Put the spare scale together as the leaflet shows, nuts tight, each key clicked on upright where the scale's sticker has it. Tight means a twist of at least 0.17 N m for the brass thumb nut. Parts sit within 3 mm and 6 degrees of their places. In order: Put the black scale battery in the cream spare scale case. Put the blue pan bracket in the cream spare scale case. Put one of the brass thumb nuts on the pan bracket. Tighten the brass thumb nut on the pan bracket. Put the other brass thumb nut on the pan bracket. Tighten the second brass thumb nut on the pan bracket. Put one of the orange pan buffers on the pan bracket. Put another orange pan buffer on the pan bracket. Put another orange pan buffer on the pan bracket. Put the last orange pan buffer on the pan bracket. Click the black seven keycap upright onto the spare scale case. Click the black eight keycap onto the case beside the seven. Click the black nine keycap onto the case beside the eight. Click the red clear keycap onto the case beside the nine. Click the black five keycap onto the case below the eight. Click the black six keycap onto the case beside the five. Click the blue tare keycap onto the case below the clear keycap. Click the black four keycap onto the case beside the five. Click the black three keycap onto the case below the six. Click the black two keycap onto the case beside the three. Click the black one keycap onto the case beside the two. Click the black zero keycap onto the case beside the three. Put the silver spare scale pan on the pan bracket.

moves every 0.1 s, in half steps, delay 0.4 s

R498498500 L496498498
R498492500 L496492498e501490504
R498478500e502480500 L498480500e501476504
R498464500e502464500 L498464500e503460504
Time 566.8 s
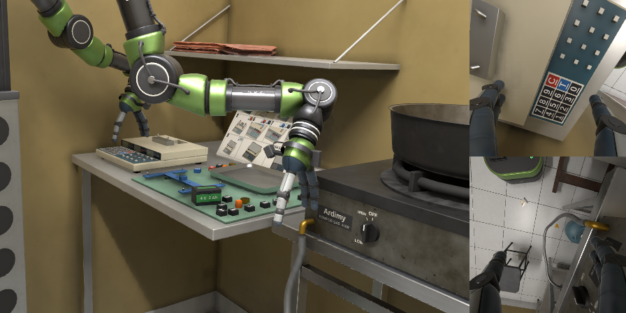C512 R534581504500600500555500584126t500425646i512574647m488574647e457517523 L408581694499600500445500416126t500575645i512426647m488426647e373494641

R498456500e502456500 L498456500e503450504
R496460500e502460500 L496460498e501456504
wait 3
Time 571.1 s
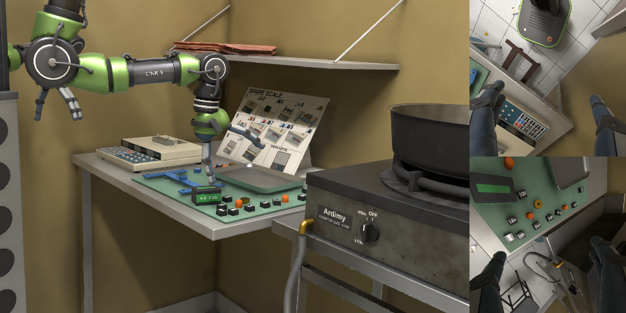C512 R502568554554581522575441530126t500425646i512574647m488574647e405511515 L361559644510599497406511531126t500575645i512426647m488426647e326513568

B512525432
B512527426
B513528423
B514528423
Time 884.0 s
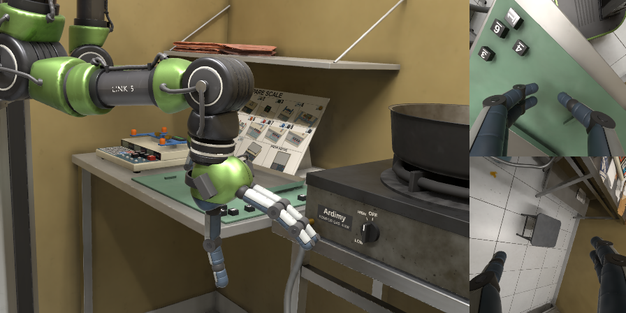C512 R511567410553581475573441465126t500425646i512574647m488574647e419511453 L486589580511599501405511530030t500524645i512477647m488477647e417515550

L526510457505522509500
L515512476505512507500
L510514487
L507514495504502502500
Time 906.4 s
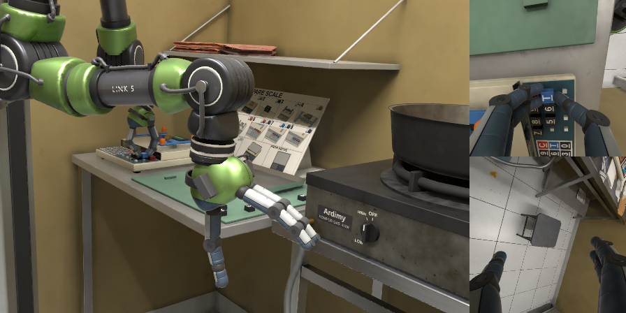C512 R511567410553581475573441465126t500425646i512574647m488574647e419511453 L427588659507600504414509450015t500517645i512485647m488485647e427510581

hold
hold
L502502498
hold
hold
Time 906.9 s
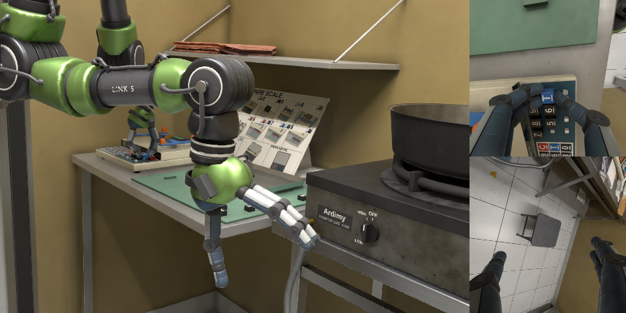C512 R511567410553581475573441465126t500425646i512574647m488574647e419511453 L427589659507600504414509451015t500517645i512485647m488485647e427510581

Lt500496499i500502499m500503499
Lt500499500i500501500m500501500
Lt500501500i500499500m500499500
Lt500502500i500498500m500498500
Lt500503500i500496500m500496500
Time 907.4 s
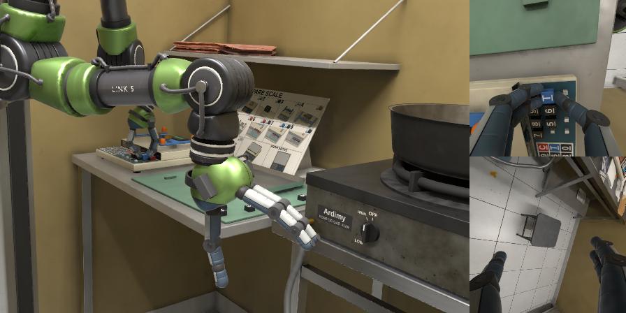C512 R511567410553581475573441465126t500425646i512574647m488574647e419511453 L427589659507600505414509451015t500517645i512485646m488486646e427510581

hold
Lm500496501
Lm500495501
L504498499500498502500t500499499
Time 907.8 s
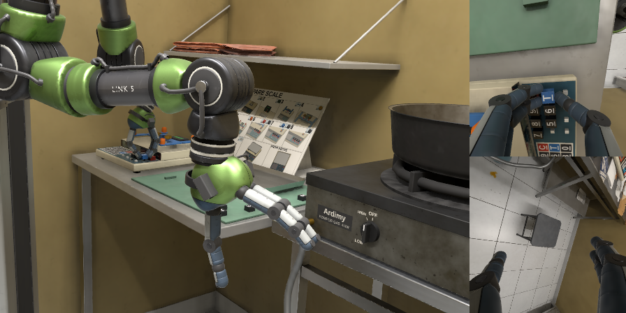C512 R511567410553581475573441465126t500425646i512574647m488574647e419511453 L427589659507600505414509450017t500519646i512484647m488485646e427510581

L504492500498480504500m500494501
L504488502495464507500t500496500i500504500m500501501
L501488504495464507500i500505500m500503501
L502490502t500497501i500505500
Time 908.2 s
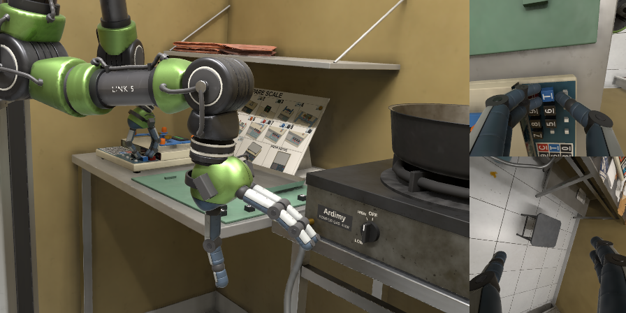C512 R511567410553581475573441465126t500425646i512574647m488574647e419511453 L427589659507600504414509450022t500521646i512481647m488484646e427510581

L500498500t500496500i500505500m500505500
L502502498t500495500i500505500m500505500
L502506498500498500500t500498499i500501499m500502499
L502506498t500496499i500504499m500504499
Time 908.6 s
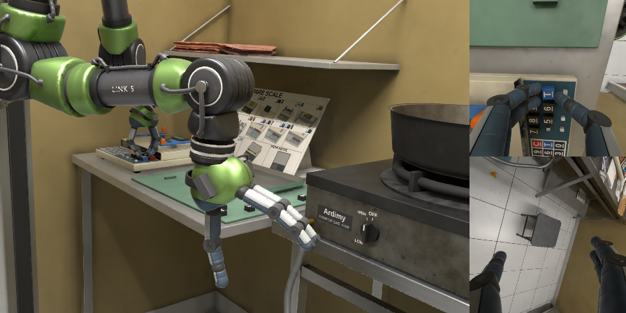C512 R511567410553581475573441465126t500425646i512574647m488574647e419511453 L427588659504600504421505439018t500518645i512483647m488483647e428509584

Lt500499500i500501500m500501500
L502504498t500496499i500503499m500503499
Lt500494498i500505498m500505498
Lt500500501i500501500m500501500
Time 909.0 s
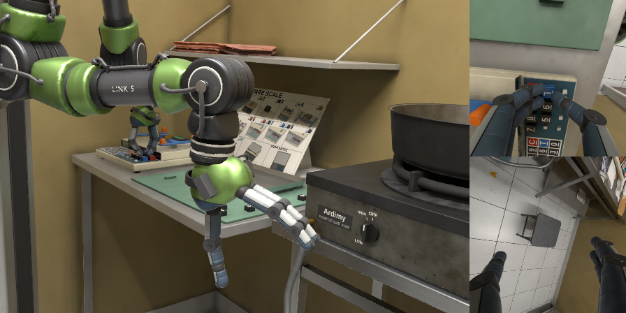C512 R511567410553581475573441465126t500425646i512574647m488574647e419511453 L427587659503600503424504436008t500514645i512488647m488488647e428508586

Lt500497499i500501500m500503499
Lt500494497i500502499m500505498
L504502497i500503499
hold
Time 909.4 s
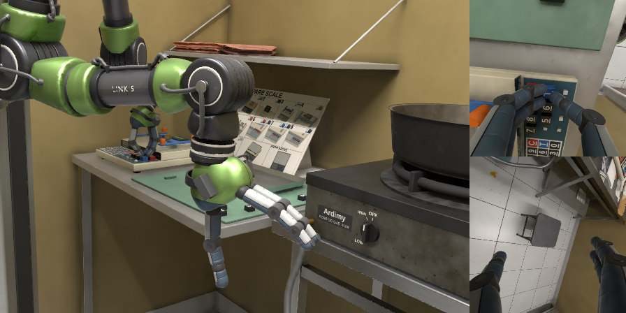C512 R511567410553581475573441465126t500425646i512574647m488574647e419511453 L427588660503600503424504435003t500511645i512492645m488490646e428508586

L504500497t500495498
L502494496t500499499i500497501m500502499
L502486496t500507501i500489502m500494500
L502478498t500513501i500484502m500488500
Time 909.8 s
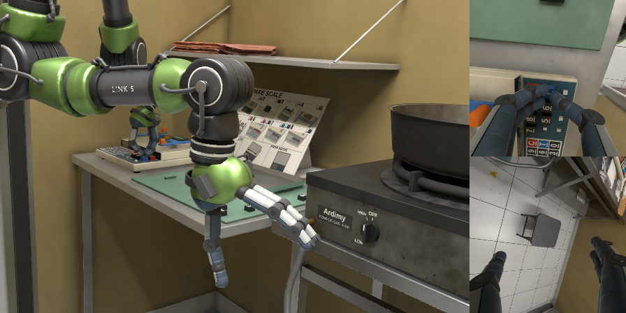C512 R511567410553581475573441465126t500425646i512574647m488574647e419511453 L427588660503600503424504435002t500511644i512494645m488489646e428508586

L502476498i500486502
L500482498t500508501i500491501
Li500496500
hold
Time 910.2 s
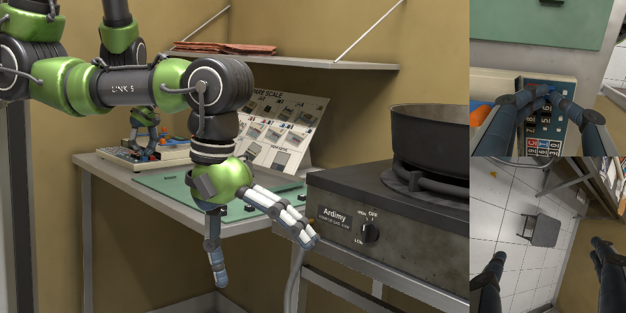C512 R511567410553581475573441465126t500425646i512574647m488574647e419511453 L427587659503600503424504435008t500513644i512488646m488488646e428508585

L502498498
hold
hold
L502502498t500491500i500509500m500508500
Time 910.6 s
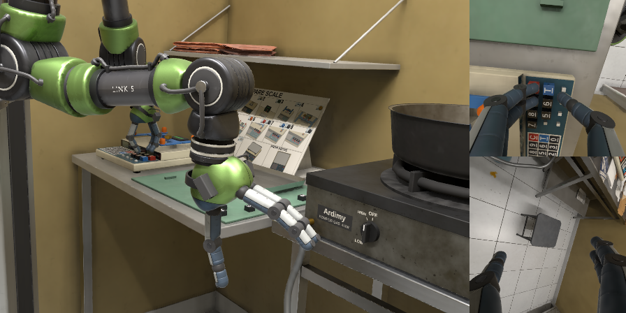C512 R511567410553581475573441465126t500425646i512574647m488574647e419511453 L427584659503600503424504435029t500524646i512477647m488478646e428508585

Lt500488500i500512500m500511500
L502508500t500494500i500505500m500505500
L502512500t500495498i500504499m500503499
L502516498t500497500i500504500m500503500
L502516496t500497499i500502499m500501500
